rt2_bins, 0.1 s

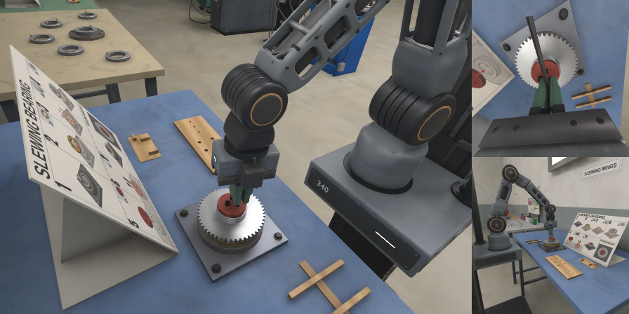R 427 -57 115, 0 -1 -100, -96 29 -1, 5. Base. Camera 652 214 482, -47 -61 -63, -83 55 8

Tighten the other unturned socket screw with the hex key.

0 128 128 129 128 128 121 254 128 128 128
